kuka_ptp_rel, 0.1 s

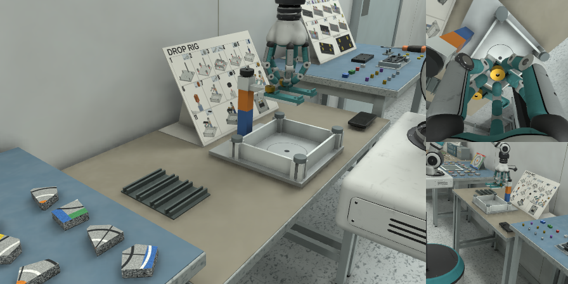R joints 29 17 109 0 55 167, 489 -240 205, 0 0 -100, -96 27 0, 35, tips 0 -25 146, 24 -8 147, 15 21 147, -15 21 146, -24 -8 147. Torso joints 626. Base. Camera 36 642 471, 56 -71 -42, -79 -62 0

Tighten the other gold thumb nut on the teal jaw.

PTP_REL {A1 -0.04, A2 -0.11, A3 0.17, A4 -0.04, A5 -0.06, A6 -9.60}
GRIP(34.8)
